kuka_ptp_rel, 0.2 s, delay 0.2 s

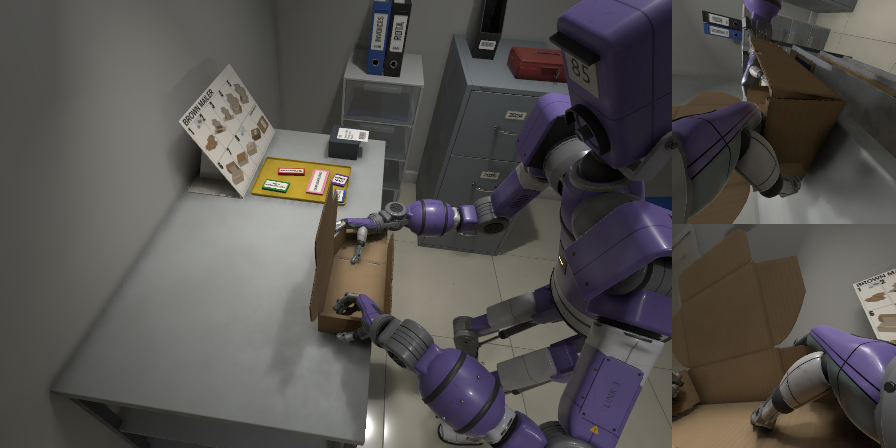R joints 31 12 -7 88 104 -31 -44, 558 -69 30, 37 84 -39, 82 -11 56, 83, tips 29 1 125, 21 99 126, 4 100 125, -13 100 122. L joints 42 47 -26 112 66 -47 -78, 522 163 42, 70 -2 -71, 2 100 0, 43, tips 15 -18 124, 21 -76 125, 4 -76 125, -13 -76 122. Torso joints 422. Base. Camera 519 595 805, 6 -70 -71, -99 -12 4

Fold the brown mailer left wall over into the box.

R: PTP_REL {A1 0.10, A2 -0.03, A3 -0.04, A4 -0.11, A5 -0.04, A6 0.01, A7 0.00}
R: GRIP(95.8)
R: SET_index({index_x -1.2, index_y 0.1, index_z 0.0})
L: PTP_REL {A1 -0.47, A2 -0.49, A3 -0.61, A4 -1.43, A5 0.38, A6 1.27, A7 -1.61}
L: GRIP(41.6)
L: SET_index({index_x 0.0, index_y 0.2, index_z 1.1})
